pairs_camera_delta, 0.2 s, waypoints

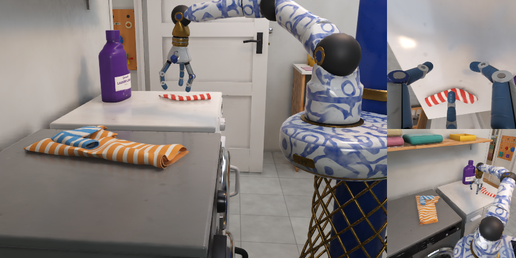R -58 -163 1426, -7 93 36, -76 -28 59, 81, tips 0 -49 146, 42 24 146, -42 24 146. Camera 1181, -1 -96 -28

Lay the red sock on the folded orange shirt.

position x=-2 y=-7 z=+62 rotation rx=+1.2 ry=+0.2 rz=+0.6 thumb thumb_x=+0 thumb_y=+0 thumb_z=+0 index index_x=+0 index_y=+0 index_z=+0 middle middle_x=+0 middle_y=+0 middle_z=+0
